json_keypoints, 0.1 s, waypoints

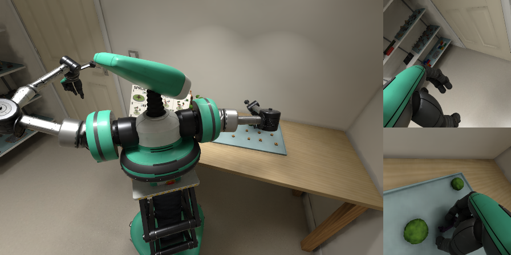R 297 -735 22, -2 2 -100, 1 -100 -2, 19, tips 15 25 125, 14 73 125, 7 44 73, -10 40 65, -22 40 59. L 475 368 331, 0 0 -100, -85 -53 0, 45, tips 15 -16 124, 24 -76 125, 6 -77 125, -10 -40 66, -21 -39 59. Base. Camera -538 44 835, 74 -24 -63, -28 -96 3
{"right": {"points": [300.0, -736.8, 141.5, 297.2, -715.5, 21.9, 297.5, -754.1, 21.2], "thumb": [14.8, 24.6, 124.7], "index": [14.4, 72.7, 125.3], "middle": [6.5, 43.8, 72.7], "ring": [-10.0, 39.9, 65.1], "little": [-21.8, 39.6, 59.2]}, "left": {"points": [474.9, 367.8, 451.1, 447.1, 351.0, 331.1, 502.6, 385.7, 331.2], "thumb": [15.3, -16.4, 124.1], "index": [23.8, -76.4, 125.0], "middle": [6.3, -77.0, 125.1], "ring": [-10.2, -40.3, 66.0], "little": [-21.2, -38.7, 59.3]}, "base": [0.0, 0.0, 0.000]}

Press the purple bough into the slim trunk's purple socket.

{"right": {"points": [330.4, -739.8, 162.4, 296.4, -723.6, 47.0, 300.3, -760.8, 46.7], "thumb": [14.9, 24.7, 124.7], "index": [14.3, 69.9, 125.3], "middle": [6.5, 43.8, 74.0], "ring": [-10.1, 40.0, 65.8], "little": [-20.8, 38.6, 59.3]}, "left": {"points": [473.7, 369.1, 451.4, 446.7, 351.2, 331.3, 501.8, 386.7, 331.5], "thumb": [15.3, -15.9, 123.8], "index": [23.8, -76.1, 125.0], "ring": [-10.2, -40.3, 66.1], "little": [-20.9, -38.8, 59.3]}, "base": [-0.1, -0.1, 0.000]}
